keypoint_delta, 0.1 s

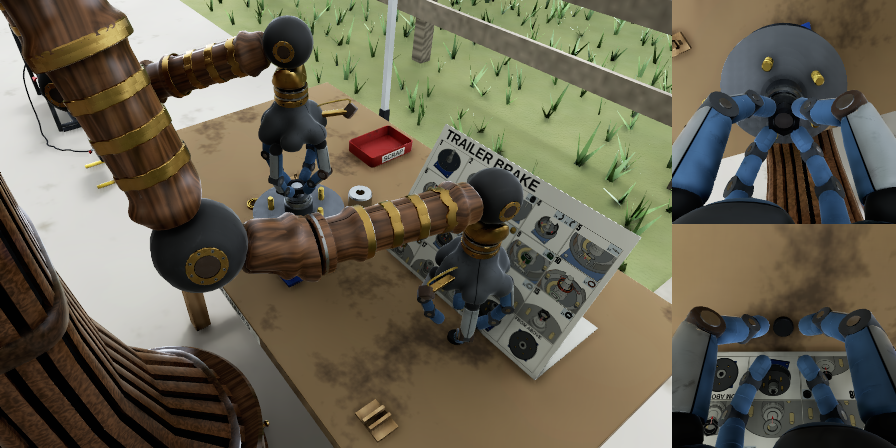R 228 733 572, 0 100 0, 16 0 99, 53, tips 0 -36 178, 36 0 179, 0 37 178, -37 0 179. L -76 606 810, 0 100 0, 87 0 -49, 32, tips 0 26 179, 26 0 179, 0 -26 179, -26 0 178. Base. Camera 797, 0 66 75, 100 0 0

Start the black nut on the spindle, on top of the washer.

R500500500499500496501500505i500500500m500500500r501500500 L499504501488499507514499492t500488494i483497492m503517492r517503491 B500500500
